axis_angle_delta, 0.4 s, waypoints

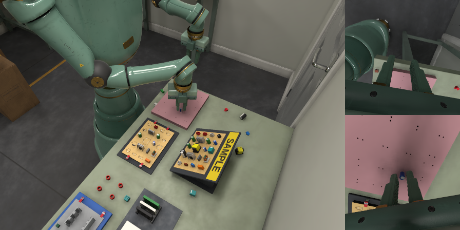R 371 11 841, 0 0 -100, 87 50 0, 17. L 301 240 907, 0 0 -100, 100 0 0, 30. Base. Camera 650 -555 1585, -30 54 -79, 86 51 1

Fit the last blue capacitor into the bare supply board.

right position: -0.1 0.0 -0.3; rotation: 0.01 0.35 0.94 0.2
left position: 0.0 0.0 0.0
base: 0.0 0.0 0.0
